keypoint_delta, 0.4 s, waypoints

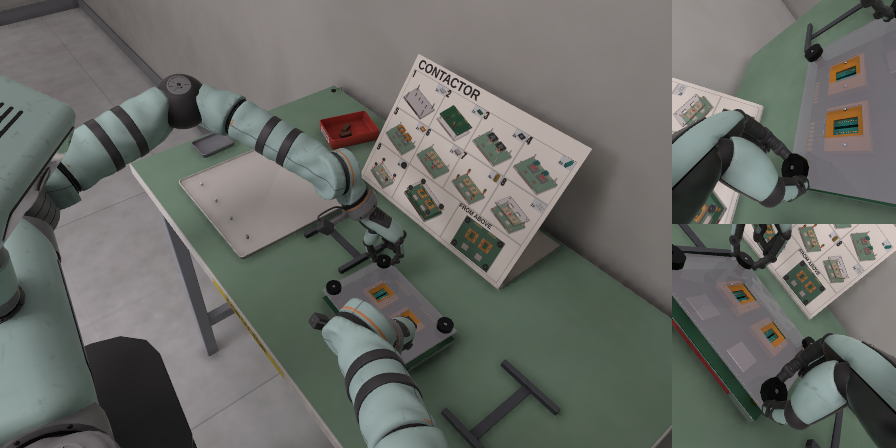R 88 729 440, -1 100 1, 73 0 68, 11, tips 11 23 104, 14 56 105, 5 38 53. L 90 729 645, 0 100 0, -97 0 23, 12, tips 14 -22 104, 13 -55 105, 5 -37 53. Base. Camera 1647, 0 70 71, 100 0 0

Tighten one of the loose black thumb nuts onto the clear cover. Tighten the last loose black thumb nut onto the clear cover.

R500500501504499516498499481t504514495i501484495m500500499 L500501501517500506483500492t498488497i502516494m500500500 B500500500
